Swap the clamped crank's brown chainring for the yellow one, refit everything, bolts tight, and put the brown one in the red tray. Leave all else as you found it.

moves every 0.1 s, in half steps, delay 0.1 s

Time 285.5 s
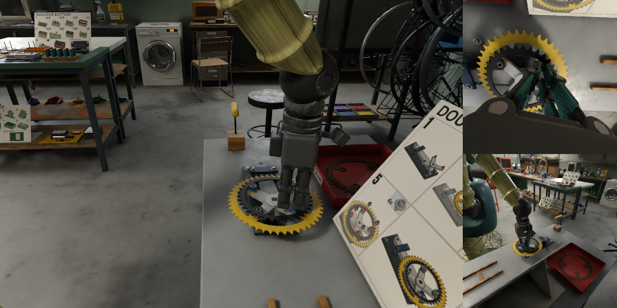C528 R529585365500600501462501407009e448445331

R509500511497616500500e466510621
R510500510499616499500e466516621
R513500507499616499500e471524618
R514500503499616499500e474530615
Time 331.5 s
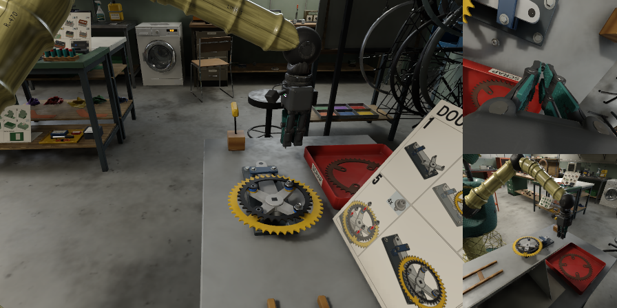C528 R539580427500600500477500597008e427479411

R461490451500398500500e492428434
R459496448499394501500e495428425
R454496447499392501500e499428415
R451500444500390500500e502428404
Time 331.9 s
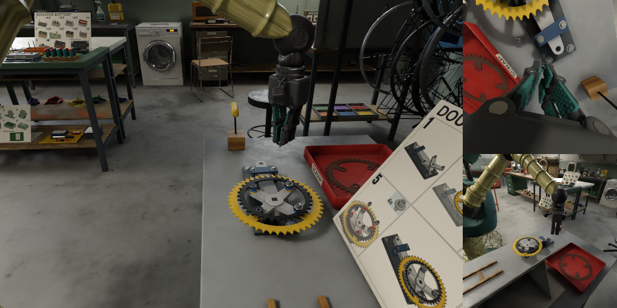C528 R531578416500600500415500553008e425463395

R450500437500388500500e506428394
R450498434499388501500e510432384
R451496433499388501500e516438375
R451498430500388500500e517446368
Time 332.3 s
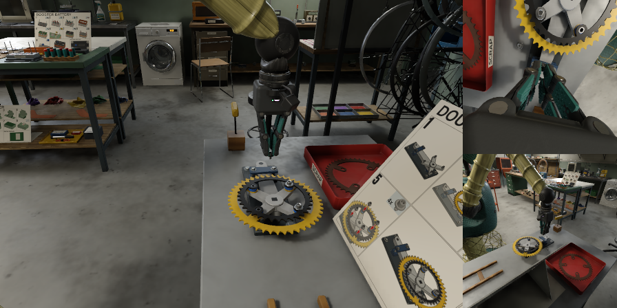C528 R520578403500600500404500471008e427448369

R454500427500388500500e521454361
R455502425499390501500e527466358
R466512441499412501500e529480388
R478528462499442501500e531496435
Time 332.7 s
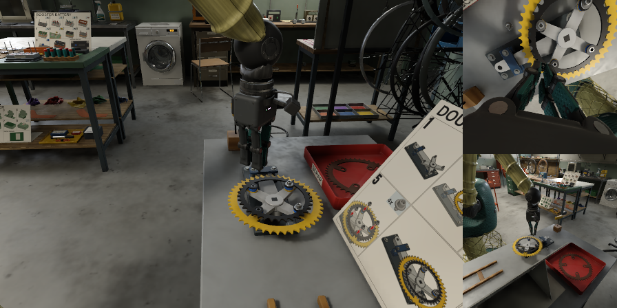C528 R510578387500600500456500410008e433440340

R490526482499470501500e522502474
hold
hold
hold
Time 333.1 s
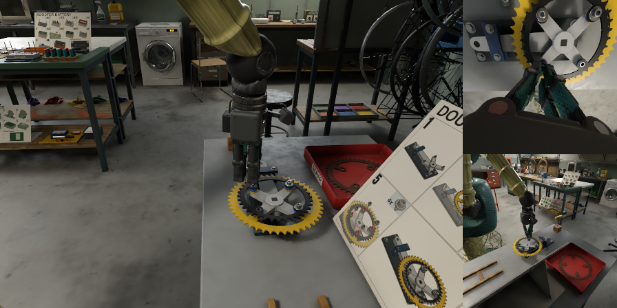C528 R508582383500600500475500403008e435441337

hold
R500502500500500500500
R497502500
R497502500
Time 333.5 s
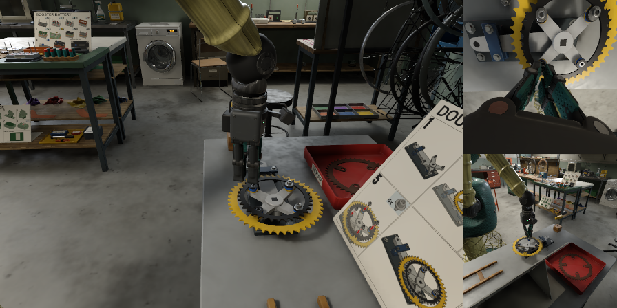C528 R508583383500600500475500403008e436441337

R499502501
R499504501
R499506501
hold
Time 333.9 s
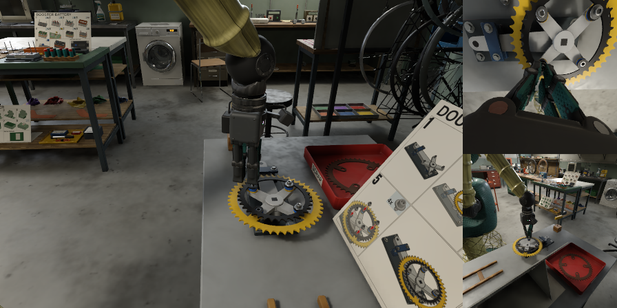C528 R508583383500600500475500403008e436441338

R500504500
R500504500
R499506499
R500500500
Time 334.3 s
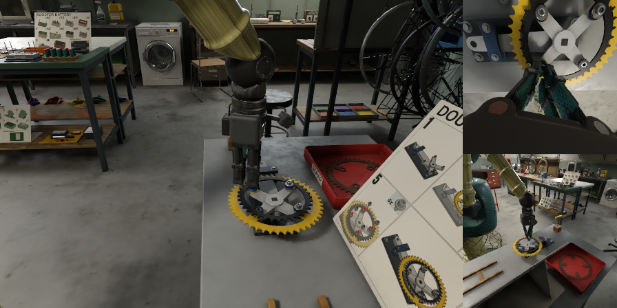C528 R508584383500600500475500403008e437441338

hold
hold
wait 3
R500500506500534500500
R502498510500572500500
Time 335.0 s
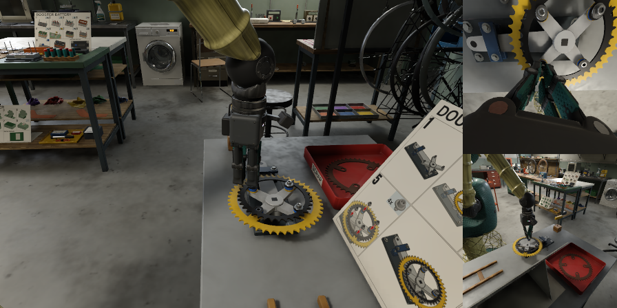C528 R508584383500600500472500404008e437441338

R506498511499596499500e454508592
R509498511499608499500e449516609
R511500508499616499500e451524612
R514500506499616499500e453530611
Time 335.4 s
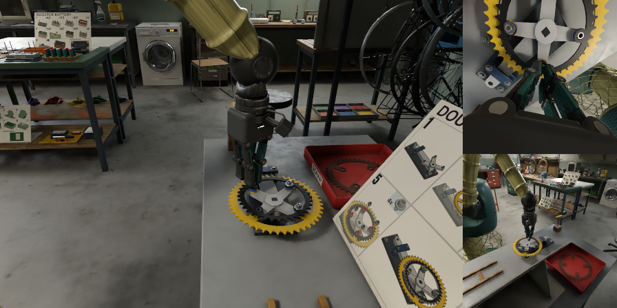C528 R510584386499600500409499459008e426444361

R514500503499616499500e457538609
R516500498499616499500e461544605
R514498494499616499500e464548602
R513498493499614499500e470552596
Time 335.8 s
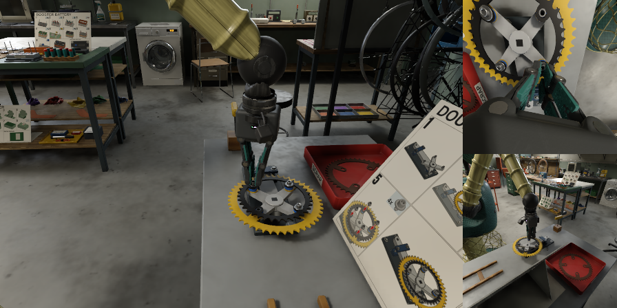C528 R514584386499600501411499545008e419453383

R510500490499604499500e474552584
R507500490496594499500e486534551
R506500489496590499500e495518526
R503500489499588499500e499510513
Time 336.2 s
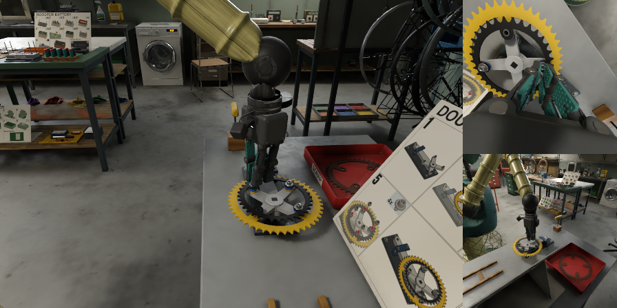C528 R516584384500600500465500594008e416460394

R501500487499588499500e501504504
R500500489500590500500e504496493
R497500489500590500500e500500500
R494500489500588500500e499500501
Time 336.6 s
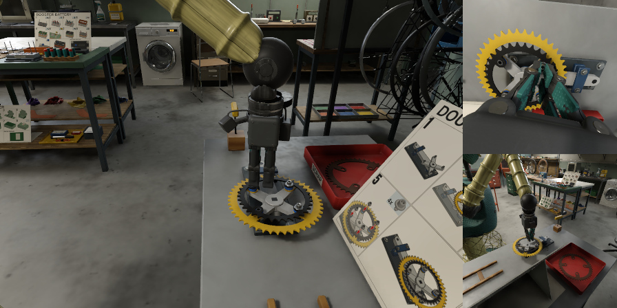C528 R516584381500600500532499595008e416461394

R493500490499588501500e499496493
R491500492500590500500e498492487
R490500493500590500500e496490487
R489500494500590500500e497490489
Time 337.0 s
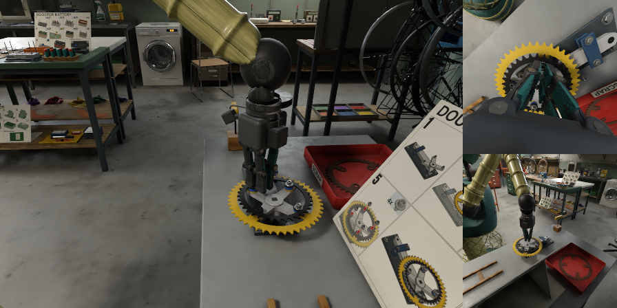C528 R514584379501600500584499554008e415459392

R487500496500588500500e494490489
R487500499500588500500e494492492
R486500500499590501500e494496494
R487500502501590501500e493496496
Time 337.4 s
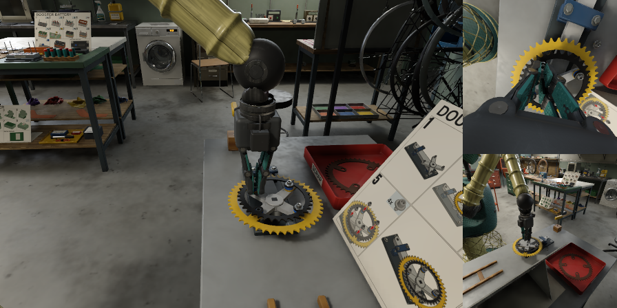C528 R512584378501600499599499489008e413457391

R487500504501588501500e496490484
R489500506500586500500e497488483
R490500507500584500500e494494492
R492500509501586501500e497498497
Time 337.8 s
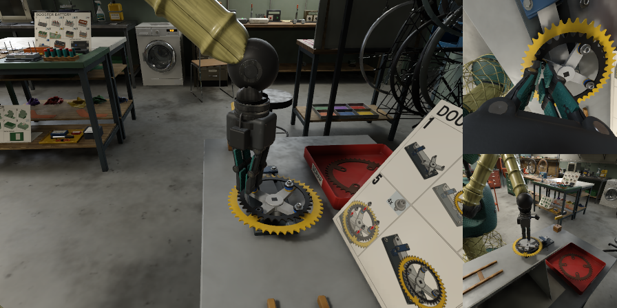C528 R509584379501600499572499430008e412456389

R493500510501584501500e497498497
R494500509501576501500e497496494
R496500507500564500500e497498500
R497500506500538500500
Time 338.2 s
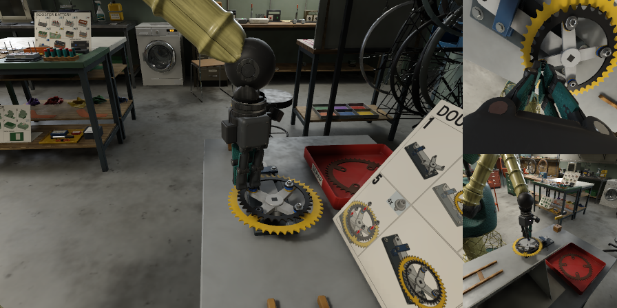C528 R508584381500600500522500402008e411456389

hold
hold
R501500496500466500509
R506500491500430500500
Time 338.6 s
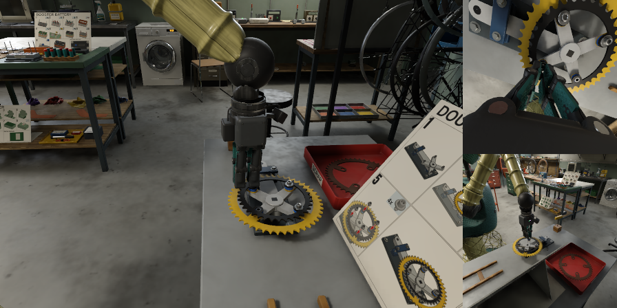C528 R508584381500600499526499403009e412455387

R508502489501404501500
R510500487501390501500e554452391
R511498491500384500500e557458385
R513498493500384500500
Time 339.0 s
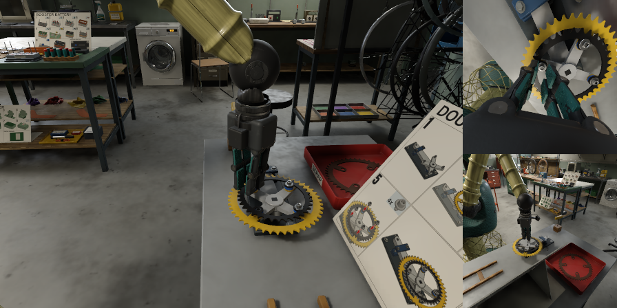C528 R510585379500600500581500442017e419448372

R513498498500384500500
R513498501500384500500
R513498504500384500500e564492395
R513500507501384501500e568498393
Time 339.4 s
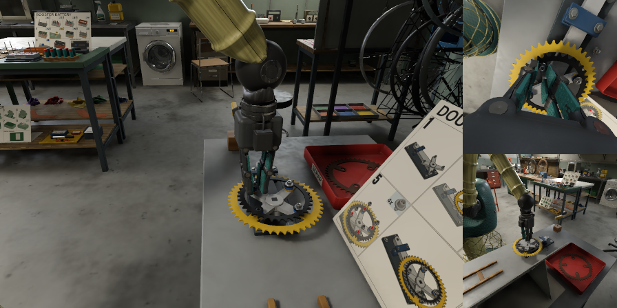C528 R513584379500600499593500537017e435442344

R511500508501386501500e566506402
R509500511500386500500e563514408
R506498514501384499500e561520409
R503500514500384500500e564526412
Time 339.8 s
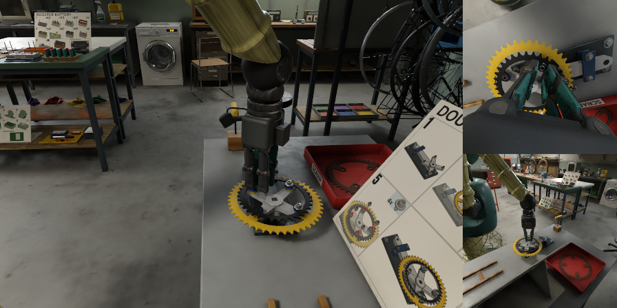C528 R515584381500600500530500595017e449445323

R500500514500388500500
R497500514500390500500e546524442
R493498513500390500500e524514473
R490500513500390500500e511506491
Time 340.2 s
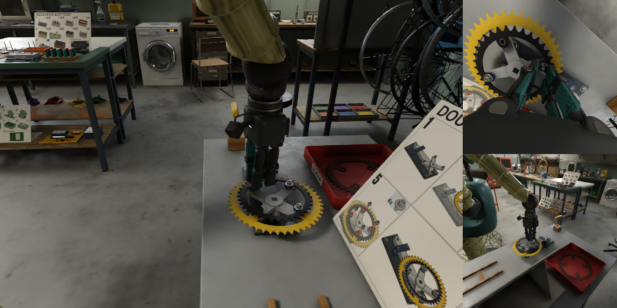C528 R515584384500600500448500585017e459450310

R489500511500394500500e504502499
R487500507500398500500e499500501
R487500504500400500500e493496504
R487498504500402500500e489494509
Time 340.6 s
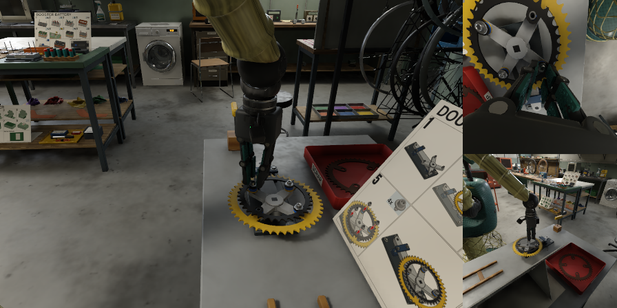C528 R513585386500600500403500523017e459450310

R487498502500402500500e486490511
R489500497500404500500e482488513
R489500494500408500500e479488516
R489498494500408500500e476488516
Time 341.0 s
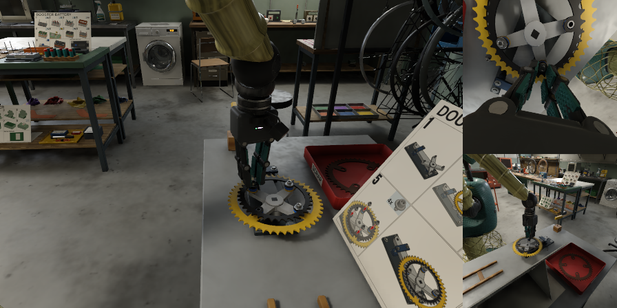C528 R510585385500600500412500452017e456447313

R490498493500410500500e476488516
R491500492500412500500e478488517
R493500493500420500500e480490514
R496498493500436500500e485494510
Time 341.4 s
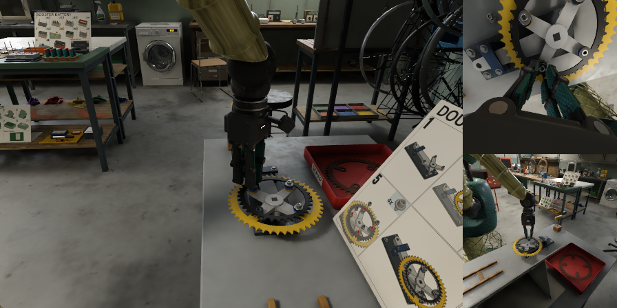C528 R509584384500600500459500409017e451445317

R499498496500462500500e492496506
R499500499
hold
hold
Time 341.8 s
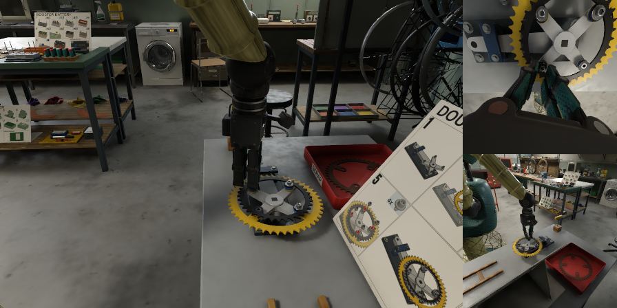C528 R509584383500600500475500403017e450445317

R501498504500536500490
R503498508500572500500
R504500513500596500500
R509500511500610500500e446490604
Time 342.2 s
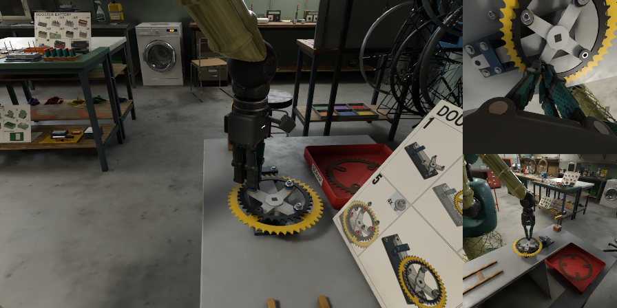C528 R509584384500600500435500424009e444443329

R511500508500614500500
R513500507499616499500
R514500503499616499500
R514500500499616499500e450518608
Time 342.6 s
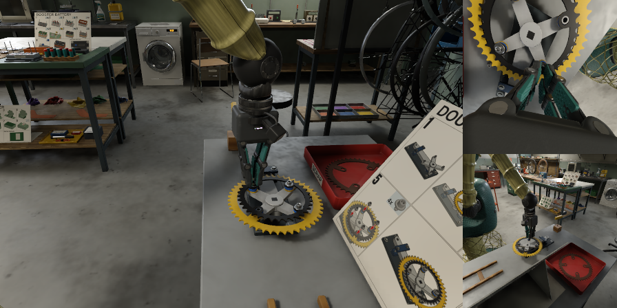C528 R512584386500600501400500502008e433443351

R514500494499616499500e451524609
R513500493499616499500e454530606
R510500490497616500500e458536602
R508500489497614500500e460542601
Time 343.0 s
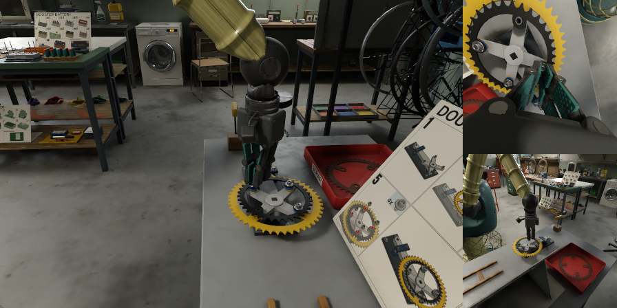C528 R515584384499600501439499579008e424449373

R506500486499614499500e461546599
R503500486497614497500
R498500487497604500500
R497500489497594500500e481530548
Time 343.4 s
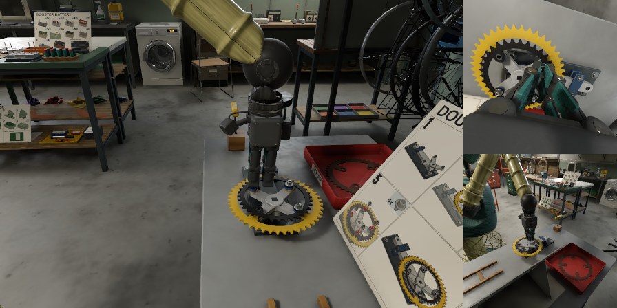C528 R516584381500600501519499598008e417459391

R496500490497590500500e488518527
R494500492497588500500e493506510
R491500492500588500500e496496496
R490500493500588500500e496492490
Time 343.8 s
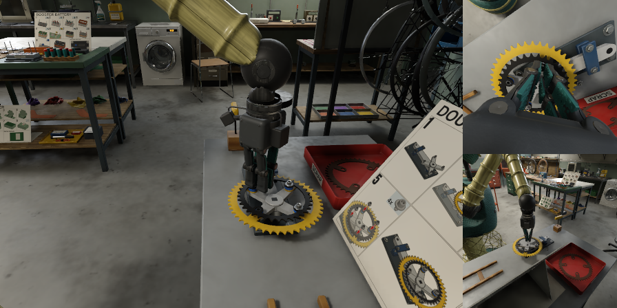C528 R514584379500600501576499564008e415460394

R490500496499590501500e497492489
R489500497499590501500e496490487
R489500500500588500500e494490489
R489500500500588500500e494492489
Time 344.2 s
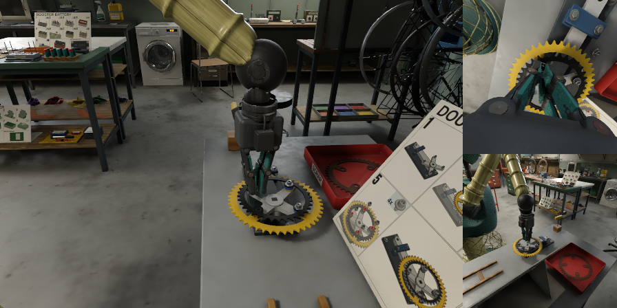C528 R512585379500600500600500502008e414458392

R489500503500588500500e494494492
R490500504500588500500e497488483
R489500506501586501500e500488483
R490500507501586501500e497494492
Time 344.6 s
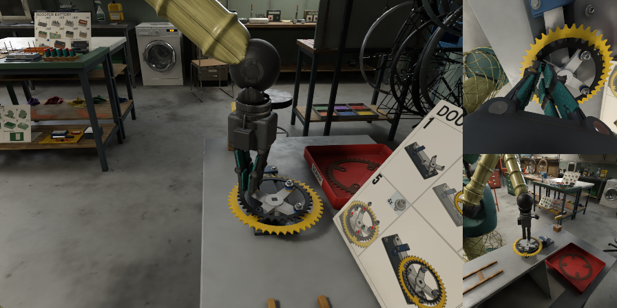C528 R510585379500600500580500440008e412457390

R492500509500586500500e496496496
R494500509500582500500e497498497
R494500509501574501500e500496494
R496500507501560501500e499500499
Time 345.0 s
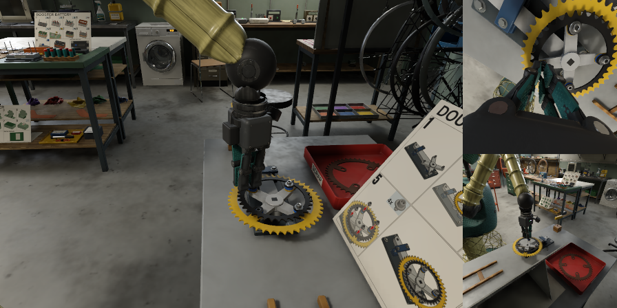C528 R509585381500600500530500405008e411456389

R499500504500532500500e499502501
hold
hold
R500500494500466500509
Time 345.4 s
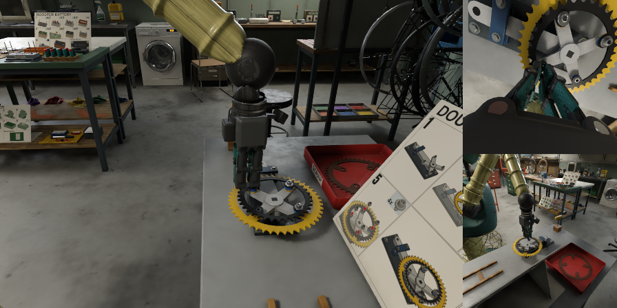C528 R508585382500600500516500401008e411456390

R501502490500428500500
R506500489501404501500
R508498489501390501500
R511498491500384500500e556458389
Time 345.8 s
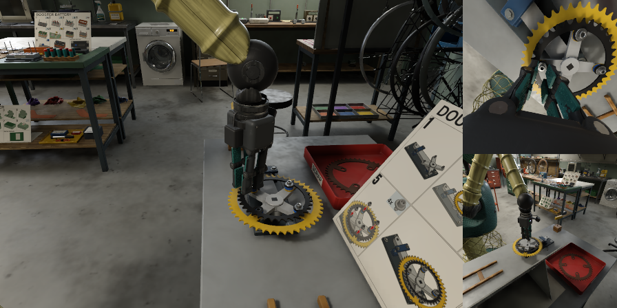C528 R510585379500600500574500433017e419448373

R513498493501384499500
R514500497500384500500
R514500500500384500500
R514498506500386500500e563490396
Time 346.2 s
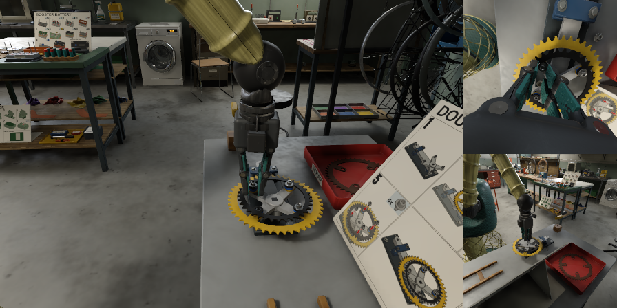C528 R513585379500600500599500516017e432443350

R513498504500386500500
R510500507500384500500
R507500513500384500500
R506498514500384500500e566520405
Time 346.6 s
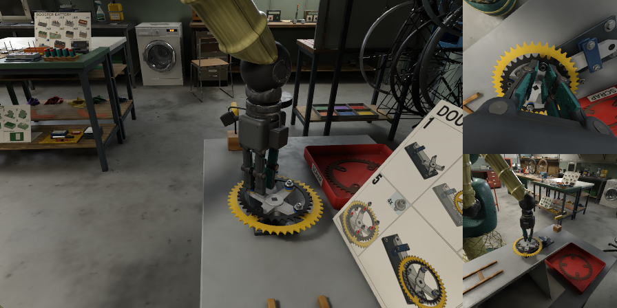C528 R515585380500600500550500586017e445443329

R504500513500386500500e570526403
R502500513501388501500
R499500516500390500500e550528437
R493500516500392500500e527516470
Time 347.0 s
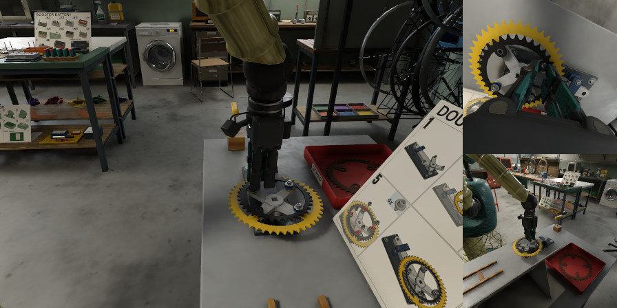C528 R516585383500600500477500597017e456448314

R489500514500394500500e511508491
R487498510500396500500e501502499
R489500506500398500500e499498501
R487500504500400500500e494496506
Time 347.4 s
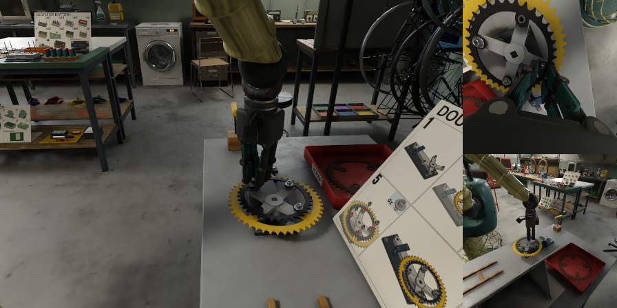C528 R514585385500600500409500542017e460450310

R486500503500402500500e489494509
R487498502500404500500e486492511
R487498499500404500500e483490511
R489500497500406500500e480488514
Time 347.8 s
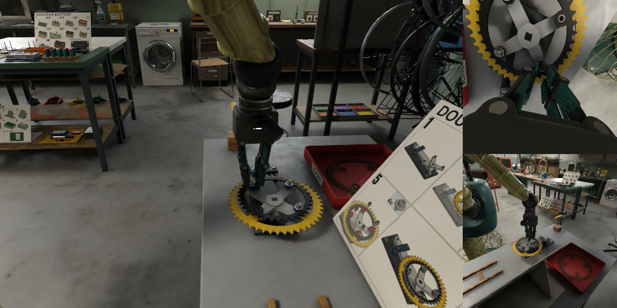C528 R511585386500600500402500479017e458449311

R489500494500408500500e479488516
R490500493500408500500e478488517
R491500492500408500500e478488517
R494498492500418500500e480490514
